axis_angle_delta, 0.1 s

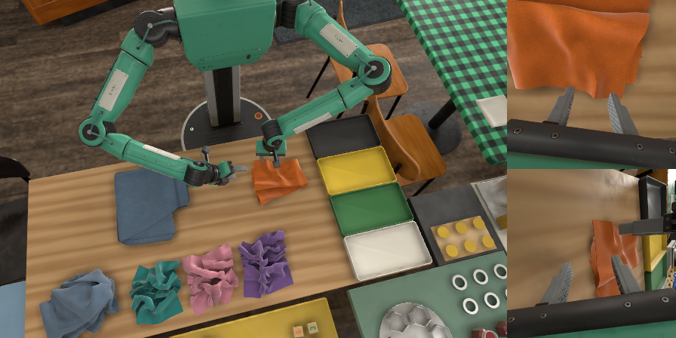R 507 -55 54, -14 76 -64, 1 64 77, 56. L 479 77 56, 0 0 -100, -25 -97 0, 48. Base. Camera 1034 -170 1293, -39 13 -91, 25 97 3

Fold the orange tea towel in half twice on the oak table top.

right position: 0.0 0.0 0.0
left position: -1.4 -0.7 -2.1; rotation: -0.02 0.03 -1.00 2.3
base: 0.0 0.0 0.0
